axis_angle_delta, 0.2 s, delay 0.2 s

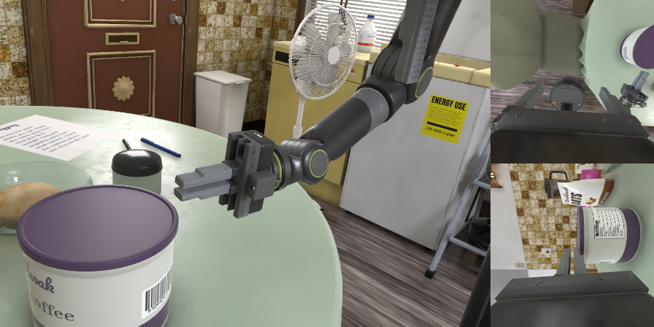R 616 -323 146, 99 -14 1, 0 -7 -100, 7. L 619 -19 344, 0 0 -100, 0 -100 0, 110. Camera 928 44 386, -69 -61 -39, -69 72 10

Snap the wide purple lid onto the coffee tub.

right position: 0.6 0.0 2.0; rotation: -0.90 0.33 0.30 15.0; gripper: 0.0
left position: 0.0 0.0 0.0; rotation: -0.49 -0.86 -0.14 0.1
